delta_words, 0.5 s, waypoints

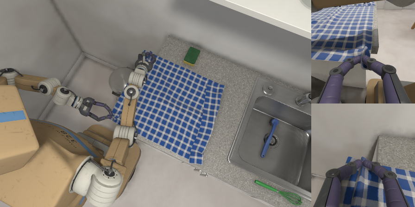R -22 1014 592, 24 47 85, 96 0 -27, 0, tips 0 -9 145, 0 6 145. L -223 1021 247, 83 49 -27, -31 0 -95, 0, tips 0 5 146, 0 -11 148. Camera 1956, 1 96 29, 100 -1 0

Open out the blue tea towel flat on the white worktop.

R right 0 open 22t500487501i500515501 L right 0 tipaway 0 open 20t500517499i500490498
